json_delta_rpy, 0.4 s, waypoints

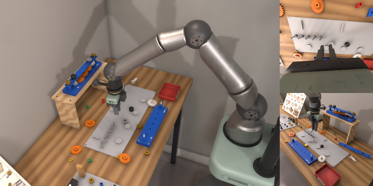R 584 123 97, 0 0 -100, 16 -99 0, 16. Camera 122 903 1025, 30 -67 -67, -92 -39 -2

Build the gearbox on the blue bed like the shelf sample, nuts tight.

{"arm": {"position": {"x": 9.0, "y": 27.2, "z": -31.8}, "rotation": {"roll": 0.1, "pitch": -0.3, "yaw": 0.9}}}
